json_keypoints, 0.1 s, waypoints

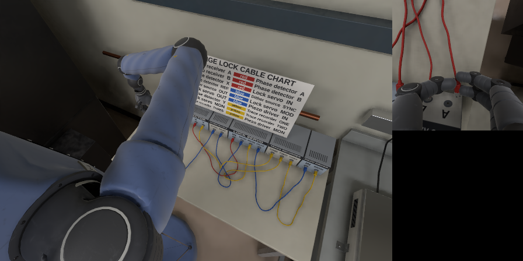R 645 286 37, 1 -10 -99, -8 99 -10, 1, tips 0 -14 158, 15 6 161, -15 14 160. Base. Camera 135 -369 1001, 45 31 -84, 47 -88 -7
{"arm": {"points": [644.6, 298.6, 156.7, 646.3, 275.7, 38.5, 644.6, 296.8, 36.3], "thumb": [0.0, -14.0, 157.5], "index": [15.2, 5.5, 160.6], "middle": [-15.2, 14.1, 160.1]}, "base": [0.0, 0.0, 0.000]}

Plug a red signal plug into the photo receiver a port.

{"arm": {"points": [657.3, 294.9, 151.4, 660.0, 263.5, 35.2, 658.5, 283.1, 31.6], "thumb": [0.0, -0.4, 149.6], "index": [15.2, -8.5, 152.0], "middle": [-15.2, 0.2, 153.0]}}
